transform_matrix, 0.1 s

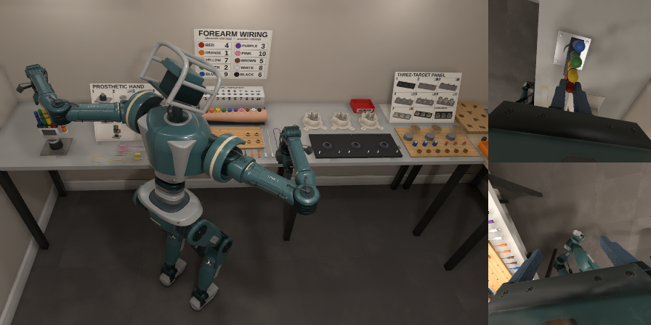R 290 -344 1022, 0 0 -100, -71 -70 0, 110. L -96 730 1034, 0 1 -100, 76 65 0, 15. Base. Camera -707 -774 2120, 60 38 -71, 59 -81 6
right matrix: 0.702 -0.712 0.000 0.290 -0.712 -0.702 -0.001 -0.344 0.001 0.000 -1.000 1.022; gripper: 0.110
left matrix: -0.652 0.759 -0.005 -0.096 0.758 0.652 0.010 0.730 0.010 0.003 -1.000 1.034; gripper: 0.015
base: 0.000 0.000 0.000

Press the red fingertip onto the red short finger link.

right matrix: 0.702 -0.712 0.000 0.290 -0.712 -0.702 -0.002 -0.343 0.001 0.001 -1.000 1.023
left matrix: -0.651 0.759 -0.001 -0.095 0.759 0.651 0.000 0.729 0.001 -0.001 -1.000 1.029; gripper: 0.000
